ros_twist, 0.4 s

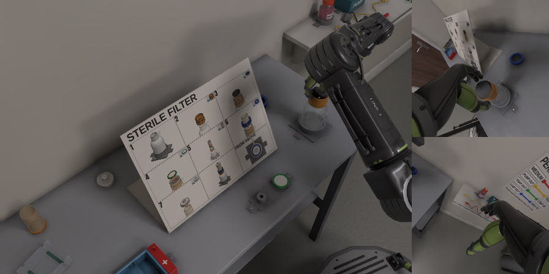R 520 -246 1111, 0 1 -100, 97 25 0, 96, tips 15 -12 123, 21 106 124, 4 106 125, -13 107 122, -28 104 102. L 478 119 959, 1 1 -100, -3 -100 -1, 62, tips 15 -8 124, 24 -85 125, 6 -86 126, -10 -40 66, -21 -39 59. Base. Camera -212 759 1792, 60 -24 -76, -38 -93 0

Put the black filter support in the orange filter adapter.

right_twist: {linear: {x: 0.000, y: 0.000, z: 0.000}, angular: {x: 0.00, y: 0.00, z: 0.00}}
right_gripper: {position: 0.096}
right_thumb: {thumb_x: 0.000, thumb_y: 0.000, thumb_z: 0.000}
right_index: {index_x: 0.000, index_y: 0.000, index_z: 0.000}
right_middle: {middle_x: 0.000, middle_y: 0.000, middle_z: 0.000}
right_ring: {ring_x: 0.000, ring_y: 0.000, ring_z: 0.000}
right_little: {little_x: 0.000, little_y: 0.000, little_z: 0.000}
left_twist: {linear: {x: -0.002, y: -0.010, z: 0.000}, angular: {x: 0.00, y: 0.00, z: 0.00}}
left_gripper: {position: 0.062}
left_thumb: {thumb_x: 0.000, thumb_y: 0.000, thumb_z: 0.000}
left_index: {index_x: 0.000, index_y: 0.000, index_z: 0.000}
left_middle: {middle_x: 0.000, middle_y: 0.000, middle_z: 0.000}
left_ring: {ring_x: 0.000, ring_y: 0.000, ring_z: 0.000}
left_little: {little_x: 0.000, little_y: 0.000, little_z: 0.000}
cmd_vel: {linear: {x: 0.000, y: 0.000}, angular: {z: 0.000}}
